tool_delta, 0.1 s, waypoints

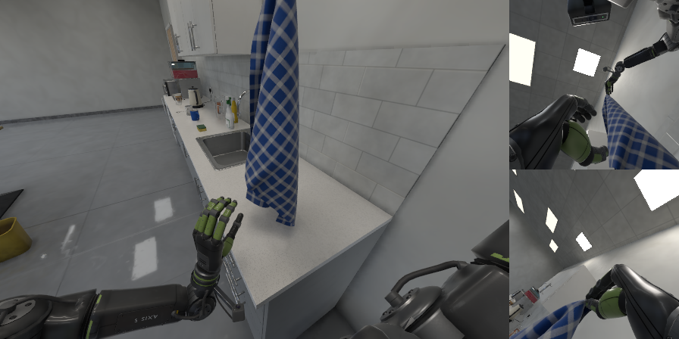R 67 -174 447, -25 27 93, -31 -93 19, 0, tips 16 39 125, 21 49 125, 6 48 126, -13 47 122, -27 49 109. L -46 308 284, 47 -38 80, 19 93 33, 59, tips 15 -10 124, 21 -84 125, 4 -84 125, -12 -85 122, -28 -87 109. Head -28 33. Camera 524, 0 55 84, 100 0 0

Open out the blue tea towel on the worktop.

R500500500495502482500t504538479i498479490m499488493r500501500l500500500 L500500500500500500499t500500500i500500500m500499500r500500500l500499500 E501505
